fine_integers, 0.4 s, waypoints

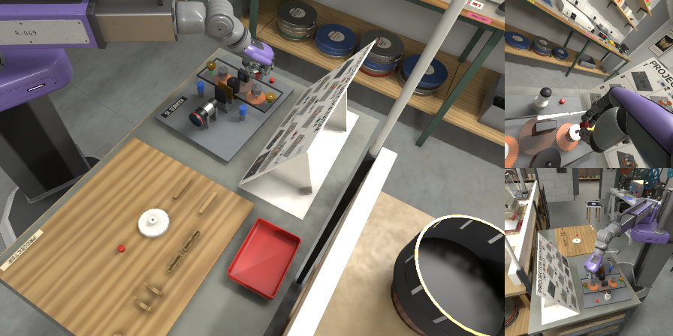R 412 644 115, 0 0 -100, 40 92 0, 8, tips 15 36 122, 24 61 123, 6 57 122, -8 29 67, -17 31 59. Base. Camera 1033 111 842, -42 37 -83, 59 80 6
41198,64397,11515,6455,30726,-21,788,1472,3611,12183,2351,6071,12252,645,5726,12218,-774,2891,6722,-1652,3062,5896,0,0,0

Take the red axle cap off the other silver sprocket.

32682,67070,13838,2281,31323,-1,756,1530,3748,12113,2295,6131,12254,652,5727,12193,-856,2964,7191,-1703,3164,6603,-2,-1,0
